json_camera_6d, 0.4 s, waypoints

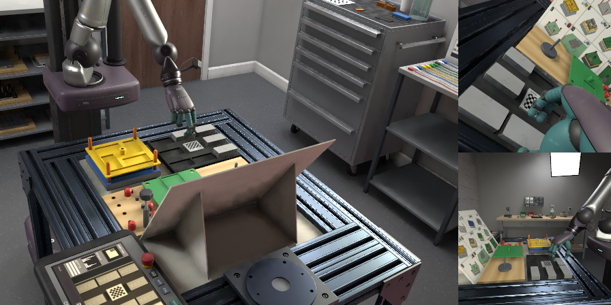R -143 -78 1502, -10 84 54, 55 50 -68, 44, tips 15 17 124, 24 76 125, 7 76 125, -10 40 66, -21 39 60. Base. Camera 1643, 9 -84 -53
{"arm": {"position": [-0.143, -0.078, 1.502], "rotation": [0.833, -0.227, 0.505, 0.545, 0.495, -0.676], "gripper": 0.044, "thumb": [0.015, 0.017, 0.124], "index": [0.024, 0.076, 0.125], "middle": [0.007, 0.076, 0.125], "ring": [-0.010, 0.040, 0.066], "little": [-0.021, 0.039, 0.060]}, "base": [0.000, 0.000, 0.000]}

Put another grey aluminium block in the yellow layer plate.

{"arm": {"position": [-0.146, -0.062, 1.511], "rotation": [0.832, -0.229, 0.506, 0.547, 0.497, -0.674], "gripper": 0.044, "thumb": [0.015, 0.017, 0.124], "index": [0.023, 0.077, 0.126], "middle": [0.007, 0.076, 0.125], "ring": [-0.010, 0.040, 0.066], "little": [-0.021, 0.039, 0.060]}, "base": [0.000, 0.000, 0.000]}
